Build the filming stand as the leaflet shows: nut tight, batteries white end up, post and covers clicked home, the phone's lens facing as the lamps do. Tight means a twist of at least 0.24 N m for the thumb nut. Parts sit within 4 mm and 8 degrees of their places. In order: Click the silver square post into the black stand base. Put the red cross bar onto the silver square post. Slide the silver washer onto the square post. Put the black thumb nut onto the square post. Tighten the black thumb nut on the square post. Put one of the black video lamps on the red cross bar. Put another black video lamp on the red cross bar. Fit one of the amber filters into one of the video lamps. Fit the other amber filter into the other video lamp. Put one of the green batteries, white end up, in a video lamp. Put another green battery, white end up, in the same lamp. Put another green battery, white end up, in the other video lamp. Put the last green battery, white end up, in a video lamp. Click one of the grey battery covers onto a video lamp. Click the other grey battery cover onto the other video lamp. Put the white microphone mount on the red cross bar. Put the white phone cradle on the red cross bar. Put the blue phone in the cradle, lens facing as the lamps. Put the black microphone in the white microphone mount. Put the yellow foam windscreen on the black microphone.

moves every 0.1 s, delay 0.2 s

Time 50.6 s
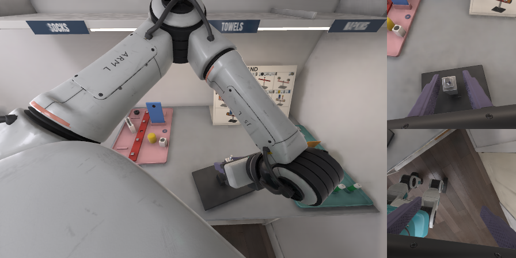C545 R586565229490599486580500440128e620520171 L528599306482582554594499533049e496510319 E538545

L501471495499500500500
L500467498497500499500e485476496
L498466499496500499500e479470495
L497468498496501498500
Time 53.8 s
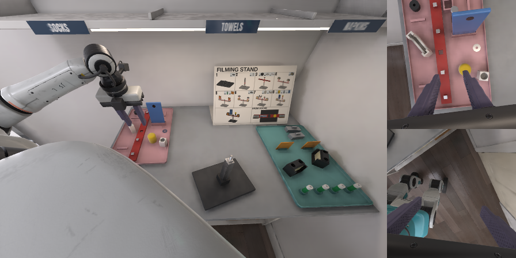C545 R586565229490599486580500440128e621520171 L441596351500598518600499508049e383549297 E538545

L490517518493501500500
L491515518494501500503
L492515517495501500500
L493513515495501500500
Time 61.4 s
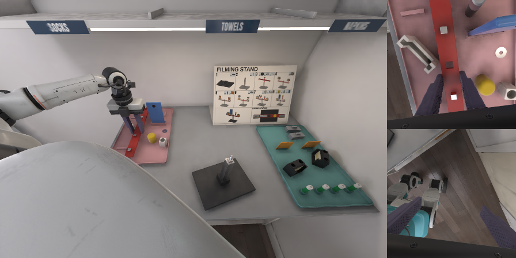C545 R586565229490599486580500440128e620520171 L433616358501600500600499506035e385545301 E538545

L500484500
L500485499
L500491499
hold
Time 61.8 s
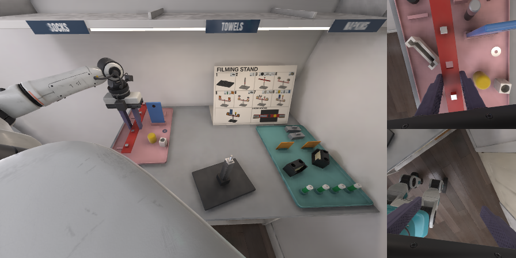C545 R586565229490599486580500440128e620520171 L433609359501600501600499506035e385545301 E538545

hold
L499499490
L499498479501501500500
L499497474
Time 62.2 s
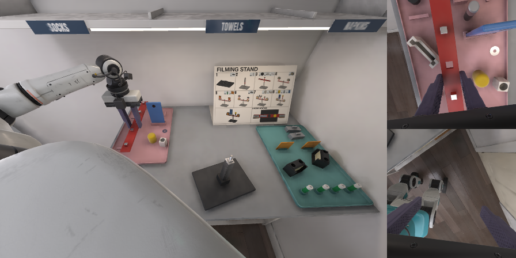C545 R586565229490599486580500440128e620520171 L433608358501600500600499506035e385545301 E538545

L500496475
L501496474
L501496473e495511484
L501495472499501500500
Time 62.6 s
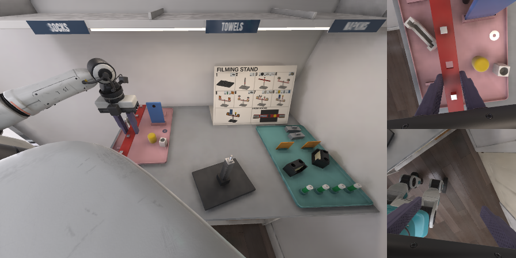C545 R586565229490599486580500440128e621520171 L433607347501600502600499505035e382548294 E538545

L502492473e493499483
L504488473500502500500e493490485
L506484472500503500500e494488488
L507477472499503500500
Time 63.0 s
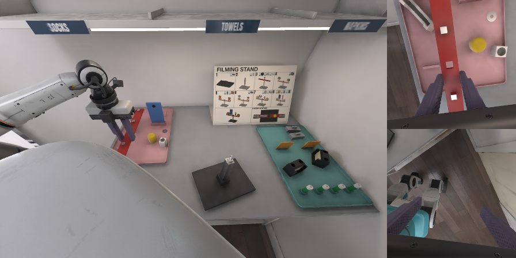C545 R586565229490599486580500440128e621520171 L433604335501600501600499504035e379551286 E538545

L509472474499503499500
L512472478500505500500
L516475481500507500500
L520476485499510500500
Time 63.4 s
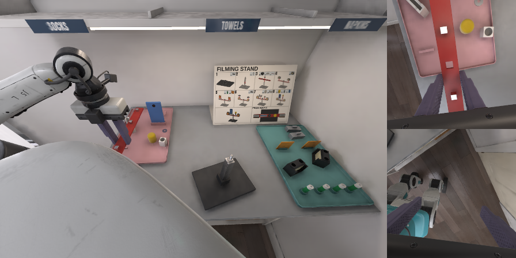C545 R586565229490599486580500440128e621519171 L437593323501600501600499499035e378547282 E538545

L522477489499514500500
L527479492500516500500
L531480493500515500500
L535482493500515499500
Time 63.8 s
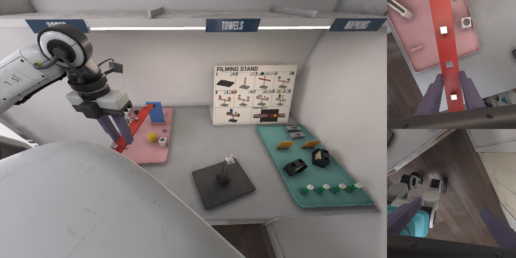C545 R586565229490599486580500440128e620519171 L446583317501600501598500481035e381544292 E538545

L536484493500515499500
L534488492500515500500
L533493491500516499500
L534497491500515499500e528481526
